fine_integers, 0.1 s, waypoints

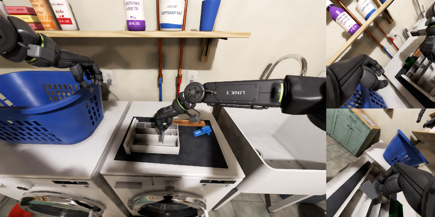R 452 56 140, -1 10 -100, -7 99 10, 0, tips 14 35 104, 18 44 106, 6 44 106, -10 38 103, -23 40 92. L 425 264 337, 19 -5 -98, -96 20 -19, 18, tips 13 -24 105, 18 -55 105, 4 -55 105, -10 -55 102, -23 -57 91. Base. Camera 140 14 480, 80 10 -59, 13 -99 0
45241,5602,14038,1054,-31339,-1526,0,1353,3465,10388,1750,4431,10613,598,4383,10640,-1035,3779,10256,-2272,3989,9203,42511,26428,33680,-19021,23376,-2357,1829,1287,-2399,10450,1783,-5460,10512,388,-5514,10476,-1046,-5509,10229,-2310,-5735,9135,0,0,0

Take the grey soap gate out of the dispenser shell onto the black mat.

45334,-1669,14146,921,-31015,-4260,0,1564,6086,9057,1600,2661,9750,424,3208,10020,-1035,3772,10256,-2264,3986,9203,42527,26311,33702,-19082,23378,-2368,1930,1337,-2356,10451,1851,-5600,10517,425,-5554,10482,-1044,-5511,10226,-2314,-5738,9133,45,-25,2
